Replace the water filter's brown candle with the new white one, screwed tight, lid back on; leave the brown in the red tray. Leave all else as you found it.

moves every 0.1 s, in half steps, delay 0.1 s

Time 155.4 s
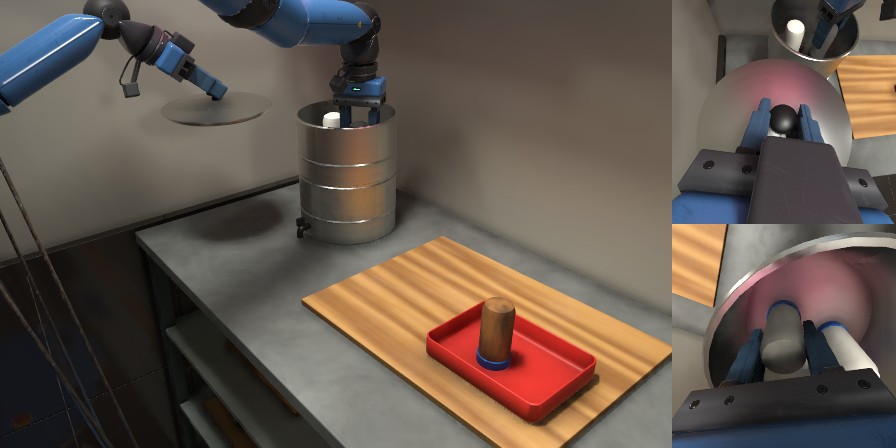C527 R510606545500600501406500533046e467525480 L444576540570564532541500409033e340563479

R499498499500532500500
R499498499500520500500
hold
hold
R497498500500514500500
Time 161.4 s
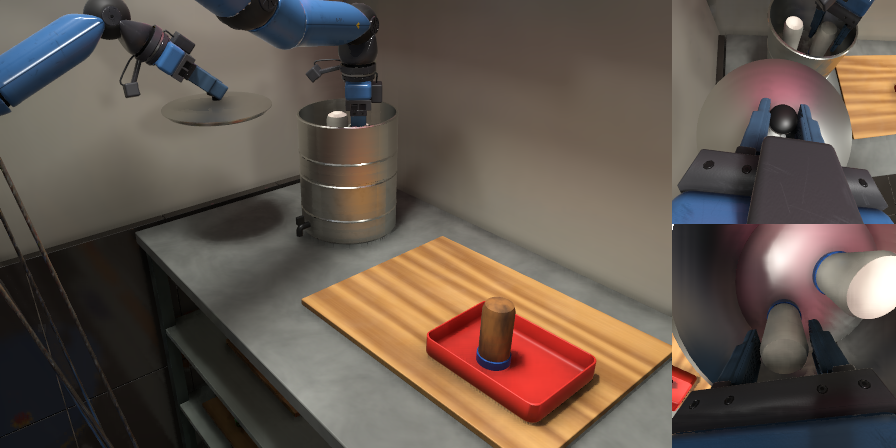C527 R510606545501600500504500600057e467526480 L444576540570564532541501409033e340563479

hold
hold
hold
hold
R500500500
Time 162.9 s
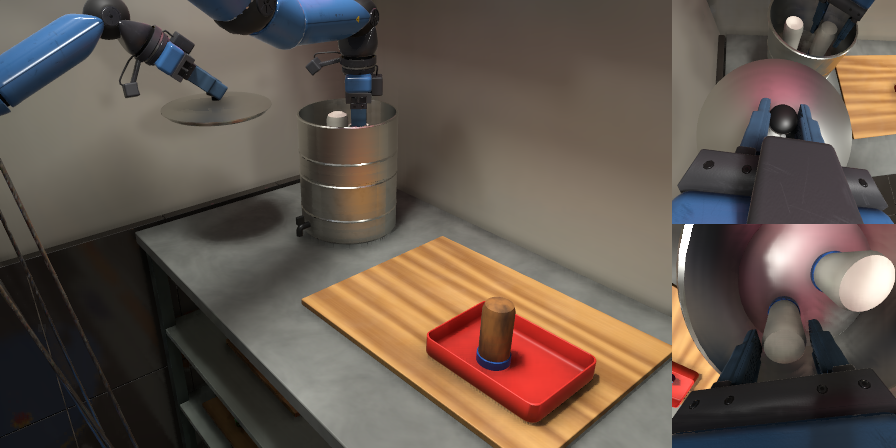C527 R510600545501600500504500600057e466528479 L444576540570564532541500409033e340563479

R500444500
R499446501
R497450500
R499460499
R499472499
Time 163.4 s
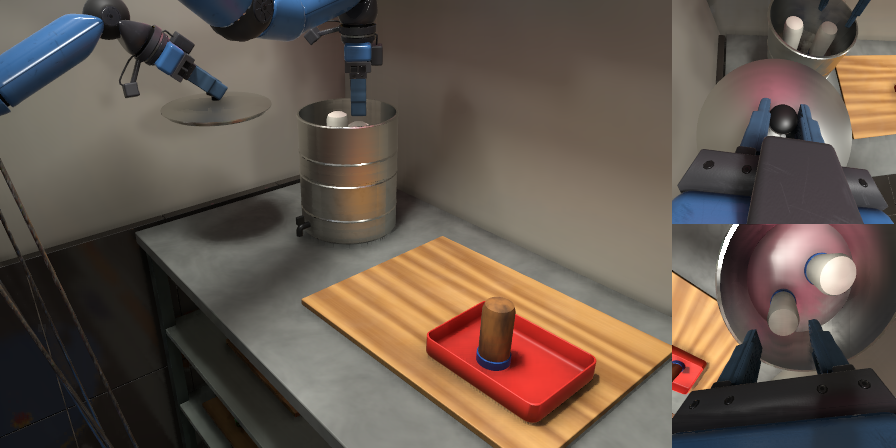C527 R510587545501600500504500600057e465529478 L444576540570564532541500409033e340563479

R499486499
hold
hold
R510498484500500500503
R520498467500500500508
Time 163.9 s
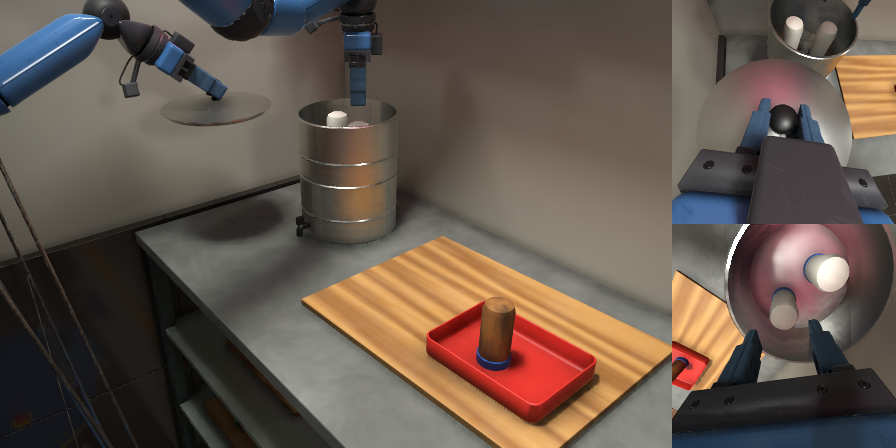C527 R509583545501600500504500600057e465529478 L444576540570564532541500409033e340563479

R528498450
R535498437500500500514 L501498499
R539500427 L513498501
R542500424500500500508 L528496505
R543500423 L546496510
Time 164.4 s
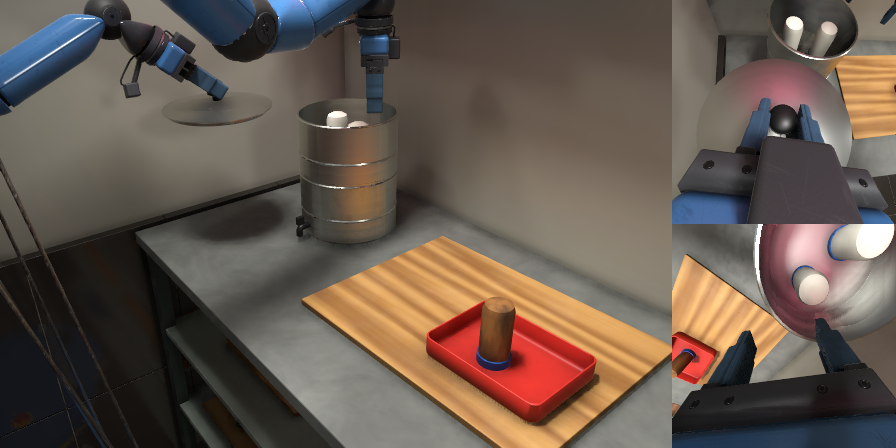C527 R518583531501600500504500600071e467536469 L445576540570564532541500409033e341563479

R539500421499500501505 L556496514
R531504419 L564496514
R519510416500500500503 L567496514
R506516415 L568496515
R499518414500500500504 L568496515
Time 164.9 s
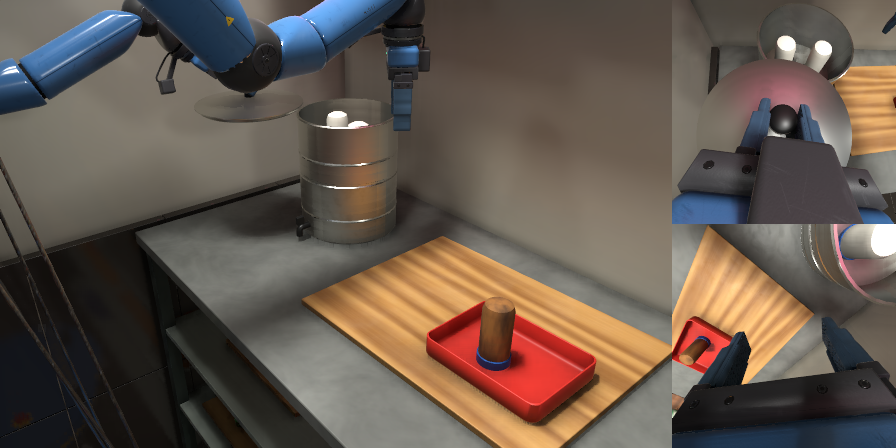C527 R527584509500600501504499600086e469544456 L461575544570564532541501409033e354560486

R495520412 L567496517
R494520414497500500503 L568496518
R494518420 L570496517
R497518428 L570498517
R497516442 L570498517
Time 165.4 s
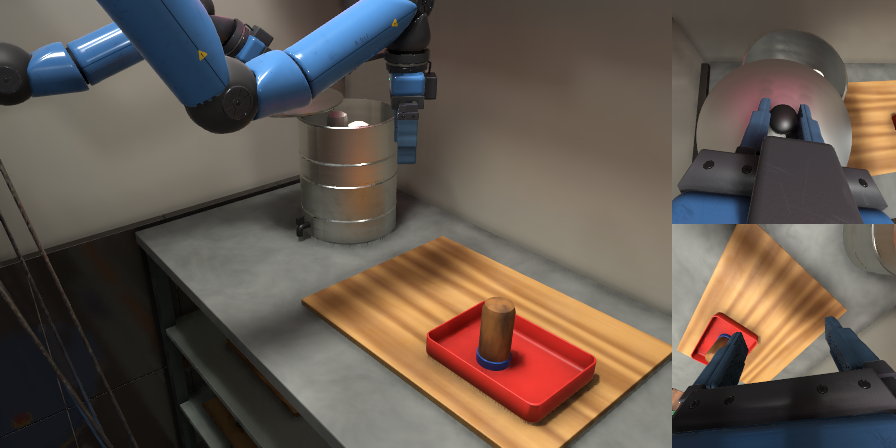C527 R526589485500600500504500600093e462553443 L480575549570564532541501409033e370554494

R498510459 L570494517
R497504477 L570494517
R498500493 L565498515
L556504514
L544512512
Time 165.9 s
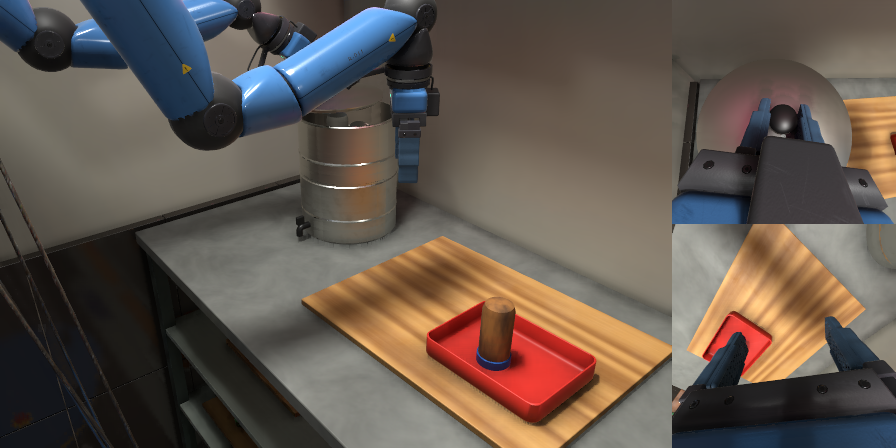C527 R526592476500600500504500600093e459555438 L502575554570564532541501409033e390539501

L524518506
L507522501
L499514499
L499502499
L499498499
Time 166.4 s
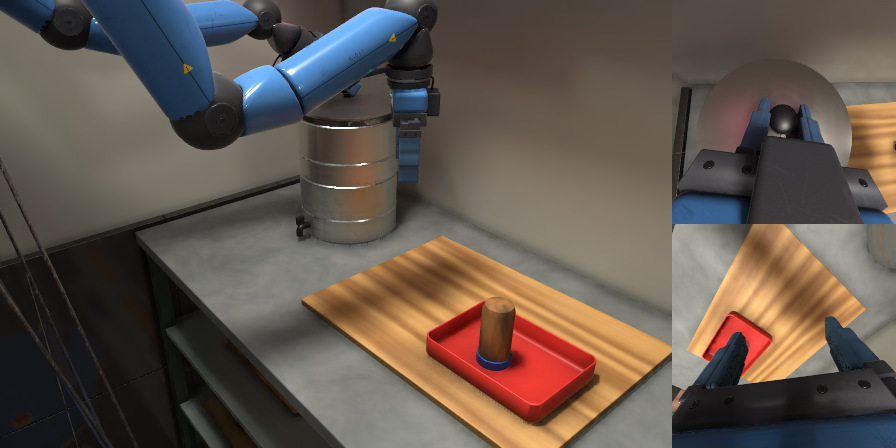C527 R526592476500600500504500600093e459555438 L507580555570564532541500409033e393535503

hold
hold
L500502500
L499506499
L499508499
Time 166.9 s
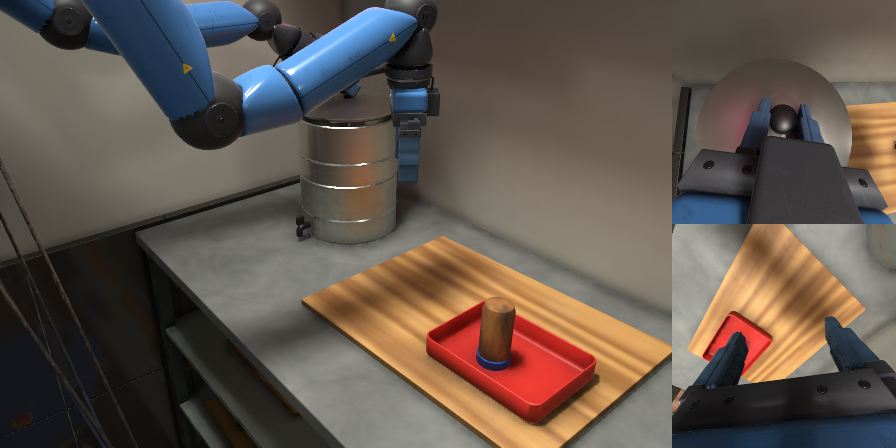C527 R526592476500600500504500600093e459555438 L507581555570564532541501409033e393535503

L499510499
L500508500
L500506500
L499506499
L499506499
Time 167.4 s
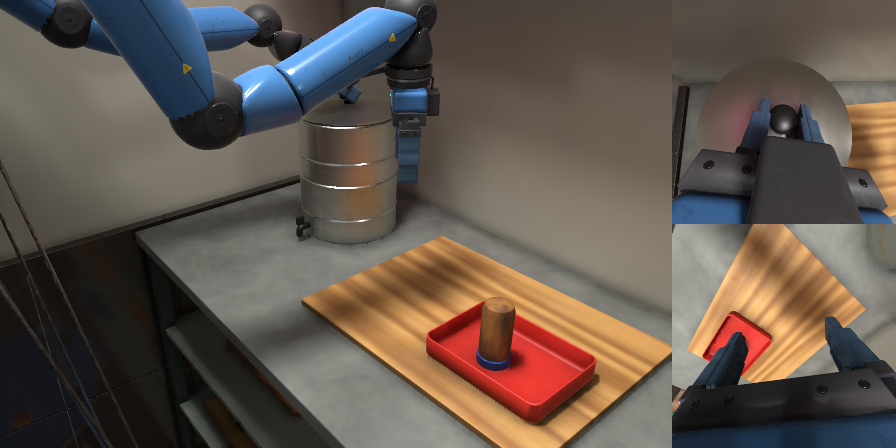C527 R526592476500600500504500600093e459555438 L507583555570564532541500409033e394535503

L499504499
L497502500
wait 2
L500502500500500500532
L500500500
R500500500
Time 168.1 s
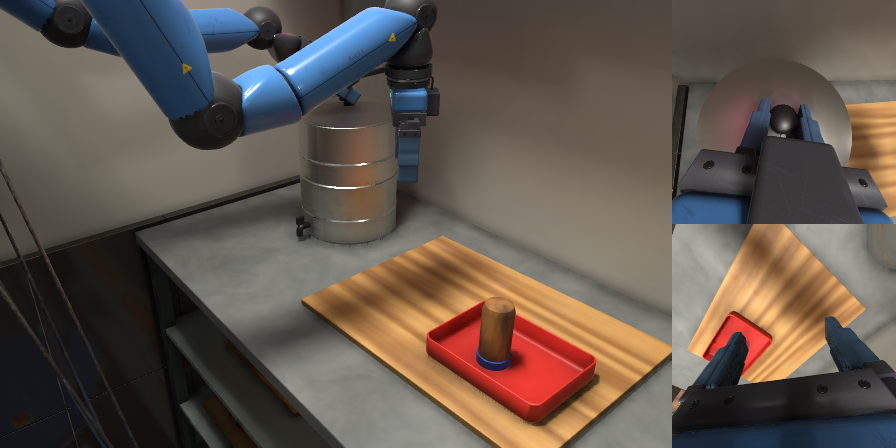C527 R526592476500600500504500600093e459555438 L507584555570564532541500409033e394535503

hold
hold
hold
L499498499
hold
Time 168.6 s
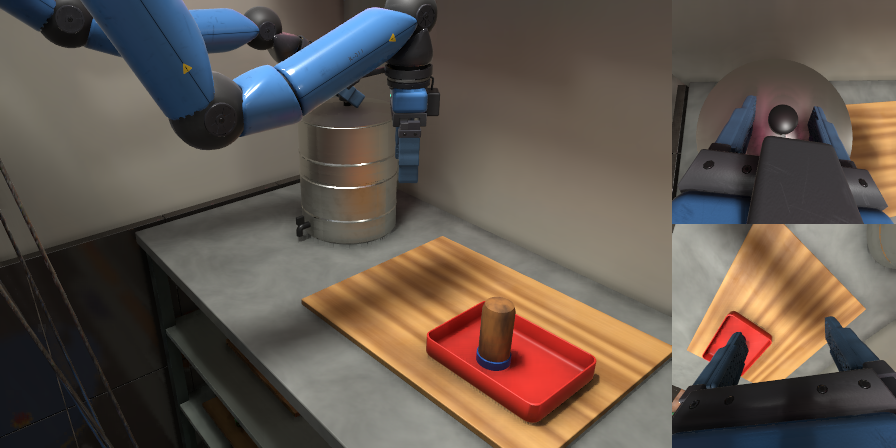C527 R526592476500600500504500600093e459555438 L507584555570564532541500409065e394535503

hold
hold
L490490496500500500504
L477480489500500500511
L466472484
L457464481500500500511
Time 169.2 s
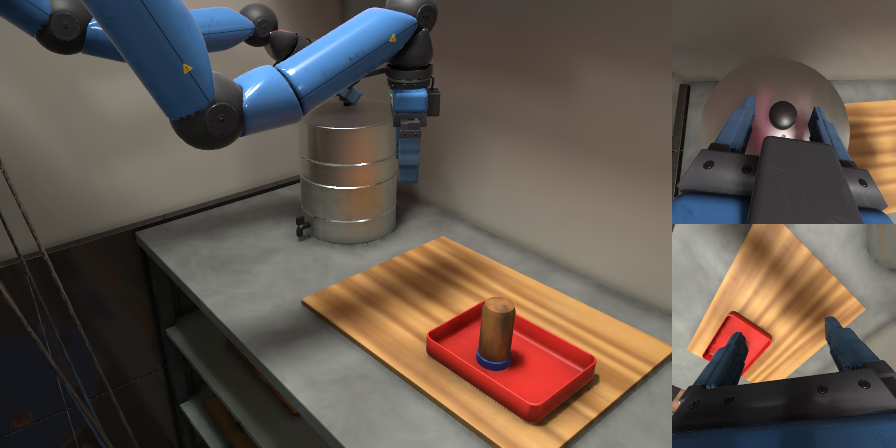C527 R526592476500600500504500600093e459555438 L504582554570564532541500409073e391538501

L449460479
L444460477500500500503
L443468476
L440478476500500500503
L434486476
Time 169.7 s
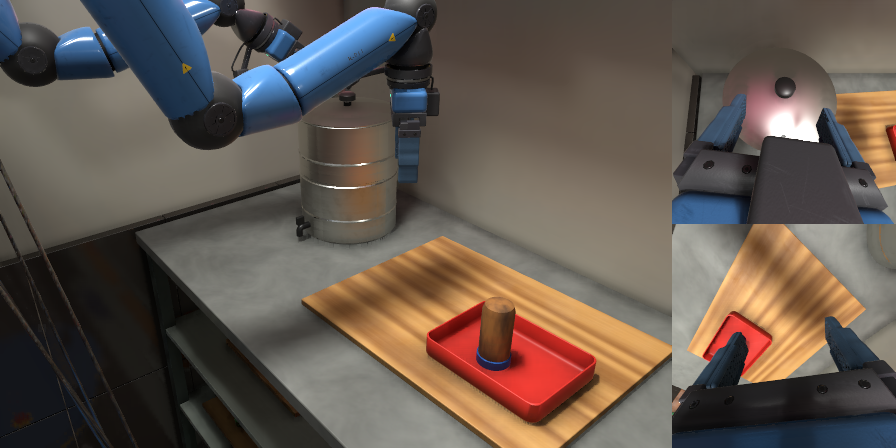C527 R526592476500600500504500600093e459555438 L490572548570564532541500409087e378549496

L430492475500500500503
L433494478
L439494480
L452496484
L467500488
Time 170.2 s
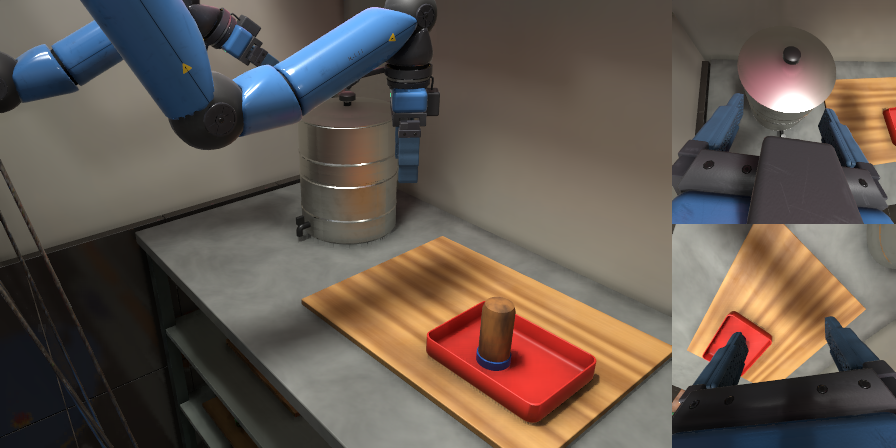C527 R526592476500600500504500600093e459555438 L472569542570564532541500409093e363557489

L484500493
L494500497
hold
hold
hold
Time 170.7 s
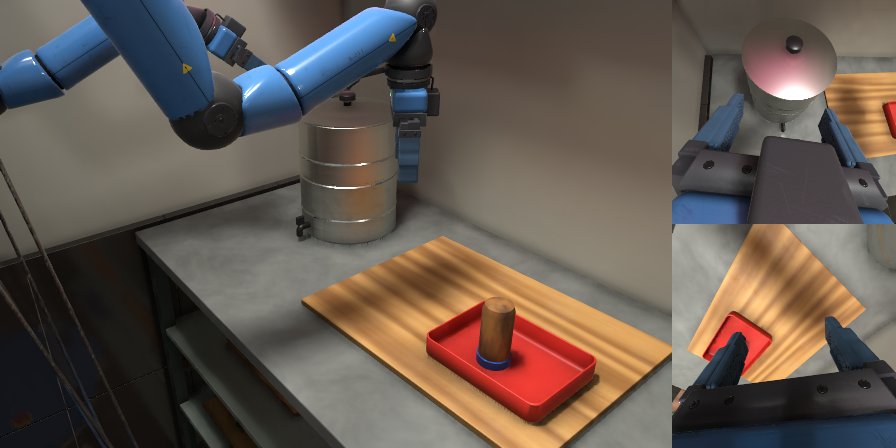C527 R526592476500600500504500600093e459555438 L467569540570564532541500409093e359559487

hold
hold
hold
hold
hold
